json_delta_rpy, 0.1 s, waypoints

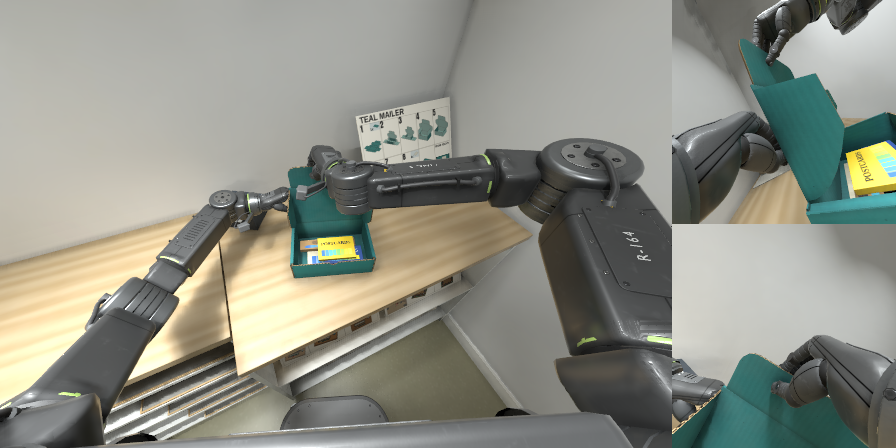R 589 29 1130, 52 33 -79, 82 8 57, 0, tips 14 32 103, 18 43 105, 4 42 103, -11 39 102, -23 41 92. L 610 74 983, 5 -73 -68, -35 63 -70, 0, tips 12 -46 100, 18 -39 104, 4 -42 105, -11 -42 102, -23 -44 92. Base. Head -3 48. Camera 134 -4 1447, 67 -3 -75, -5 -100 0

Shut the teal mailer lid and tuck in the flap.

{"right": {"position": {"x": -4.7, "y": -0.9, "z": -1.2}, "rotation": {"roll": -0.4, "pitch": -0.2, "yaw": -0.4}, "thumb": {"thumb_x": 3.4, "thumb_y": 27.4, "thumb_z": -14.7}, "index": {"index_x": -2.2, "index_y": -14.9, "index_z": -7.4}, "middle": {"middle_x": 0.5, "middle_y": -4.4, "middle_z": -2.4}, "ring": {"ring_x": 0.9, "ring_y": -3.6, "ring_z": -1.8}, "little": {"little_x": 0.7, "little_y": -0.7, "little_z": -0.4}}, "left": {"position": {"x": -0.2, "y": 0.5, "z": 0.0}, "rotation": {"roll": 0.7, "pitch": -0.7, "yaw": -0.7}, "thumb": {"thumb_x": 5.0, "thumb_y": -18.6, "thumb_z": -12.2}, "index": {"index_x": -1.7, "index_y": 13.8, "index_z": -7.4}, "middle": {"middle_x": 0.8, "middle_y": 8.9, "middle_z": -4.9}, "little": {"little_x": -0.1, "little_y": -0.7, "little_z": 0.0}}, "base": {"forward": 0.0, "left": 0.5, "turn_left": 0.0}, "head": {"pan": -0.2, "tilt": 0.0}}
